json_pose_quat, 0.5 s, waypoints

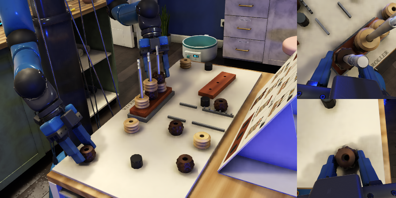R 536 -310 30, 50 21 -84, 38 -92 0, 44. L 462 47 93, 44 -31 -84, -57 -82 0, 52. Base. Camera 1149 -620 559, -64 58 -50, 70 71 -7
{"right": {"position": [0.536, -0.310, 0.030], "rotation": [0.056, -0.940, -0.187, -0.278], "gripper": 0.044}, "left": {"position": [0.462, 0.047, 0.093], "rotation": [0.083, 0.917, -0.285, 0.268], "gripper": 0.052}, "base": [0.000, 0.000, 0.000]}

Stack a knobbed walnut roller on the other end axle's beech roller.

{"right": {"position": [0.535, -0.309, 0.049], "rotation": [0.057, -0.940, -0.190, -0.278], "gripper": 0.034}, "left": {"position": [0.459, 0.049, 0.096]}}
